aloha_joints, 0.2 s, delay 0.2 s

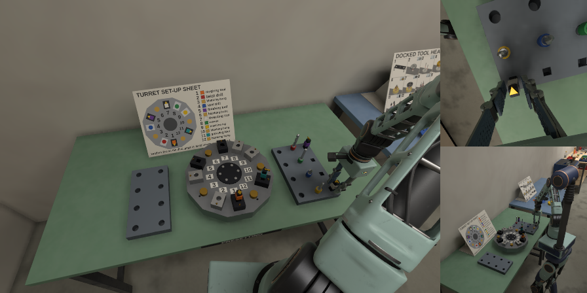R joints 46 45 11 105 -16 32 -128, 415 -296 34, 0 0 -100, 97 23 0, 34. Torso joints 440. Base. Camera -2 138 723, 65 2 -76, 3 -100 0
[0.805, 0.788, 0.195, 1.828, -0.275, 0.551, -2.231, 0.24, 0.440, 0.000, 0.000, 0.000]

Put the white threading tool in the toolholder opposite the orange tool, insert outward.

[0.806, 0.787, 0.195, 1.828, -0.275, 0.552, -2.231, 0.07, 0.440, 0.000, 0.000, 0.000]
